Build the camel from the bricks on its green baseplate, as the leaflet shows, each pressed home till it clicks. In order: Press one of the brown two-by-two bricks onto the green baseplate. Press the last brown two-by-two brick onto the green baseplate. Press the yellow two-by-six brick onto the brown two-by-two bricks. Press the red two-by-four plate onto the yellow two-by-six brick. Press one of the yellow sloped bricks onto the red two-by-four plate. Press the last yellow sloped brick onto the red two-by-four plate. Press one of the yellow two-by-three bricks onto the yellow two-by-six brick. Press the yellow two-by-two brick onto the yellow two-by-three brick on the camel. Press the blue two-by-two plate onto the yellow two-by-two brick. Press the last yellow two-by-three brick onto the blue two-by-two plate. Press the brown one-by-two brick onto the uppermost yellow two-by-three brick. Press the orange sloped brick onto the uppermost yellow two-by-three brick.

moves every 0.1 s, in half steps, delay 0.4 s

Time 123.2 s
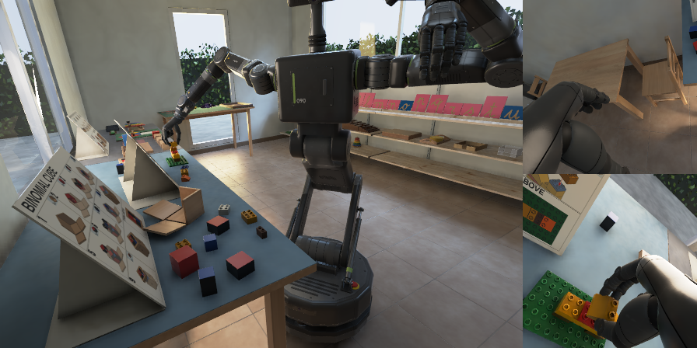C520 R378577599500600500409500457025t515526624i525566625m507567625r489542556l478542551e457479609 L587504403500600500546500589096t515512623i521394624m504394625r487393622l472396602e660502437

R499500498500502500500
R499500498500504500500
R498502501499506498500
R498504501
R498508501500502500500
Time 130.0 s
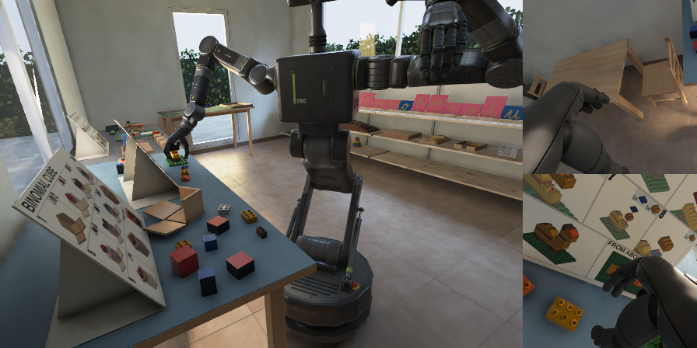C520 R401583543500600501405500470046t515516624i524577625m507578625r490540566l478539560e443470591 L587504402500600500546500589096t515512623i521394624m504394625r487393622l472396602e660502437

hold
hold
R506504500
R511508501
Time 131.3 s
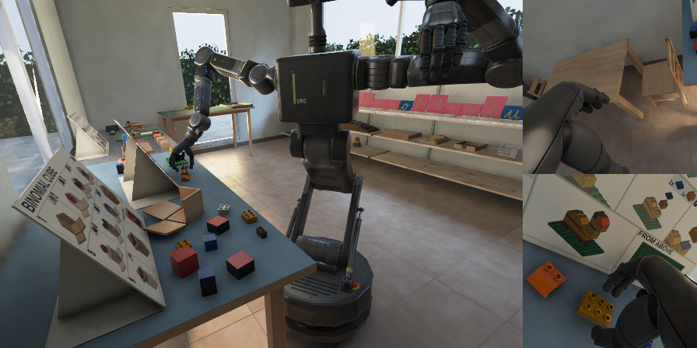C520 R405594541500600500405500470046t515516624i524577625m507578625r490540566l478539560e438480591 L587504403500600500546500589096t515512623i521394624m504394625r487393622l472396602e660502437

hold
hold
hold
Rt500505500i500495500m500495500
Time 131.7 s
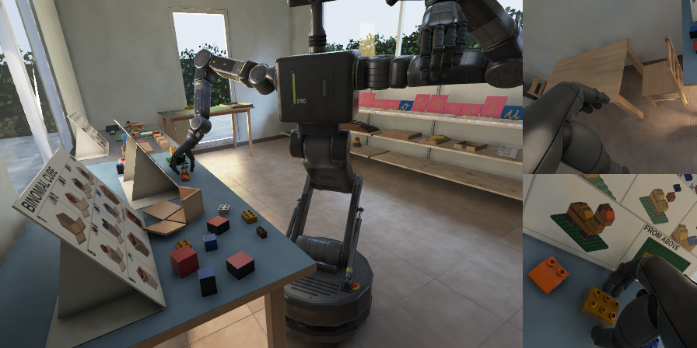C520 R405596542500600500405500470046t515516624i524577625m507578625r490540566l478539560e437482591 L587504403500600500546500589096t515512623i521394624m504394625r487393622l472396602e660502437

hold
Rt500505500i500495500m500495500
Rt500504500i500495500m500495500
Rt500504500i500495500m500495500
Rt500504500i500495500m500495500
Rt500504500i500495500m500495500
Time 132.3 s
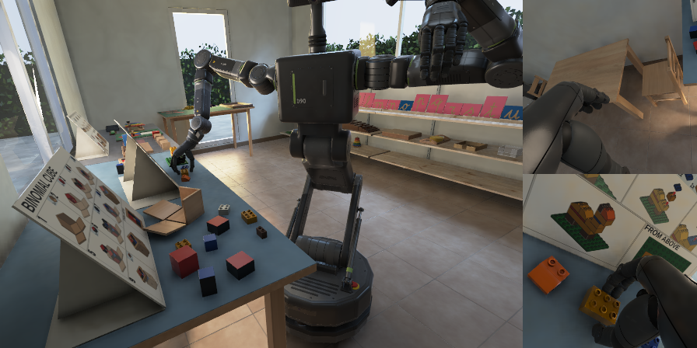C520 R405596542500600500405500470038t515520624i523573625m507573625r490540566l478539560e437482591 L587504403500600500546500589096t515512623i521394624m504394625r487393622l472396602e660502437

Rt500501500i500499500m499500500
Rt501515496i499493498m499494498r500500498l501501498
Rt503529490i498487496m499488495r500500497
Rt504537484i498482493m499483492l501500497
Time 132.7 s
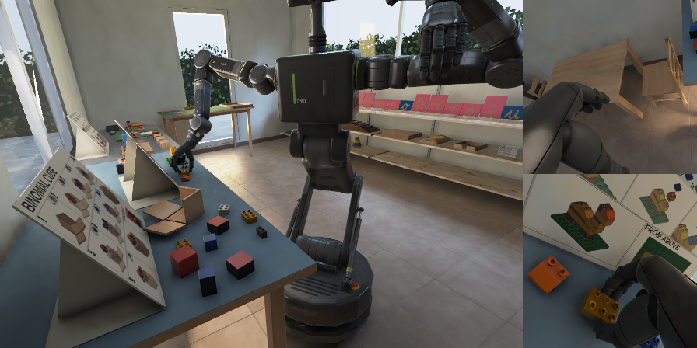C520 R405596542500600500405500470029t515523625i524567626m507568625r490540566l478539560e437482591 L587504403500600500546500589096t515512623i521394624m504394625r487393622l472396602e660502437

Rt504535485i498481493m499483492r500500497l501500497
R499492498t504536485i498480493m499481492r500500497
R499478498r500500497l500500498
R492464513500498500500r500500497l500500498
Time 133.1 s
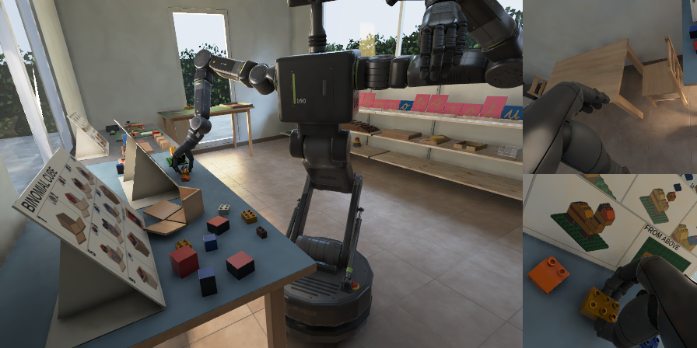C520 R405596542500600500405500470025t515527624i523567625m506567625r490540564l479540558e437482591 L587504403500600500546500589096t515512623i521394624m504394625r487393622l472396602e660502437

R481456536500496500500
R464454567503494501500r500501497l500501498
R449450593501494502500
R441454611500492500500
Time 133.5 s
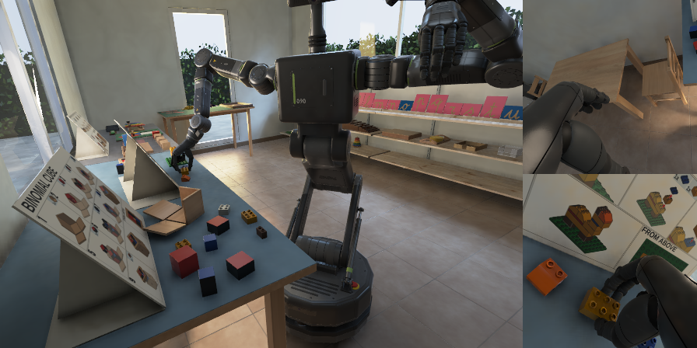C520 R405593542500600500405500469025t515526624i524566625m505567625r490540561l479539555e439479591 L587504403500600500546500589096t515512623i521394624m504394625r487393622l472396602e660502437

R437460625500492500500r500501498l500501498
R440468626500490500500
R441468624500490500500
R446470609500492500500i497480493r500501499
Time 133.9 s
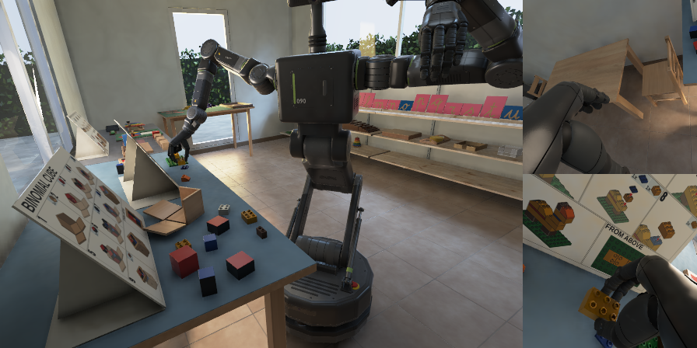C520 R396584559499600501406499465025t515526624i524566625m505567625r490541558l478540553e448470597 L587504403500600500546500589096t515512623i521394624m504394625r487393622l472396602e660502437

R454476589502494499500
R471494556
R484512527
R493518504501498502500
